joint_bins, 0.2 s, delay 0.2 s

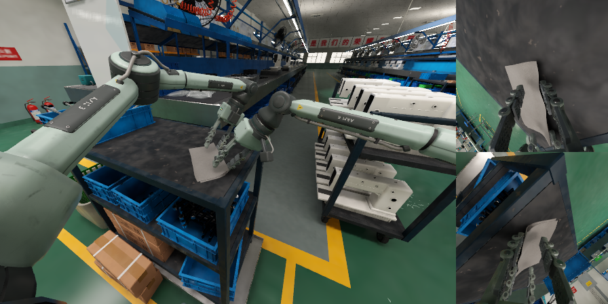R joints 92 9 -85 85 -73 61 -145, 502 222 894, -10 59 -80, -58 62 53, 36. L joints 109 27 -119 60 -76 112 69, 602 319 891, -37 38 -85, 59 -61 -53, 36. Torso joints 288. Camera 149 39 1172, 78 37 -51, 43 -90 0

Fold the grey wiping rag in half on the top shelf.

137 128 130 125 129 137 127 85 133 127 134 124 130 127 124 87 128
